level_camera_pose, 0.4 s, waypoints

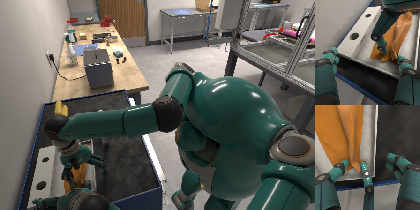R -246 590 375, 14 99 -2, 93 -12 35, 86, tips 0 -52 146, 12 51 146, -12 51 146. L -302 579 309, -66 57 49, 72 28 64, 126, tips 0 76 144, 12 -74 147, -12 -74 147. Base. Camera 619, -1 60 80, 100 1 0
R438647344514599498593488535086t500500500i500500500m500500500 L424645327434557549572528564126t500500500i500500500m500500500 B500500500

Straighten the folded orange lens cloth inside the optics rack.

R437648343514599498593488535098t500492499i500504500m500504500 L424646327435558549572528563126t500500501
